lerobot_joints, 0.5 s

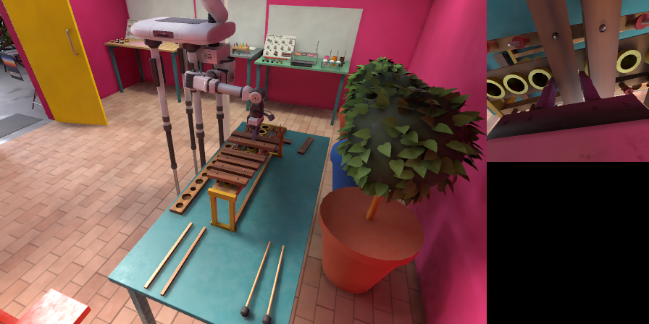R joints 98 102 -92 99 -78 86 0, 585 -384 255, 0 0 -100, 1 -100 0, 42. Torso joints 661. Base. Camera 946 -1520 933, -29 76 -58, 93 36 1
{"j1.pos": 98.1, "j2.pos": 102.3, "j3.pos": -92.1, "j4.pos": 99.5, "j5.pos": -78.3, "j6.pos": 86.1, "j7.pos": 0.4, "grip.pos": 38, "t1.pos": 660.8, "forward.pos": 0.0, "left.pos": 0.0, "turn_left.pos": 0.0}

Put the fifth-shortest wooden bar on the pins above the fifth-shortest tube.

{"j1.pos": 98.2, "j2.pos": 103.3, "j3.pos": -90.8, "j4.pos": 99.2, "j5.pos": -77.1, "j6.pos": 87.1, "j7.pos": 0.3, "grip.pos": 45, "t1.pos": 660.8, "forward.pos": 0.0, "left.pos": -0.1, "turn_left.pos": 0.0}
